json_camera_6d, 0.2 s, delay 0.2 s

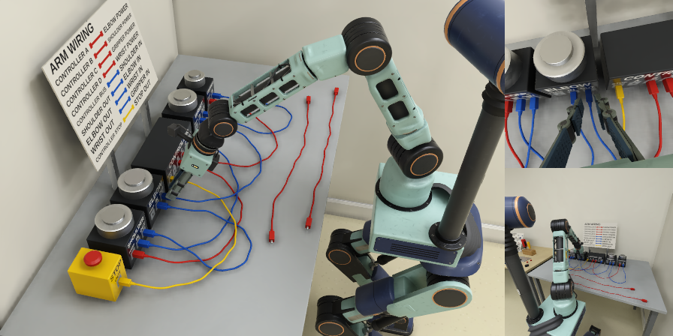R -204 54 1381, -49 59 64, 11 -68 72, 25. Base. Camera 1055, 0 -73 -68
{"arm": {"position": [-0.204, 0.054, 1.381], "rotation": [-0.866, -0.424, -0.264, 0.115, -0.683, 0.721], "gripper": 0.025}, "base": [0.000, 0.000, 0.000]}

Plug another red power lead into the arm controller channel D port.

{"arm": {"position": [-0.158, 0.047, 1.355], "rotation": [-0.856, -0.250, -0.453, -0.183, -0.672, 0.717], "gripper": 0.025}, "base": [0.000, 0.000, 0.000]}
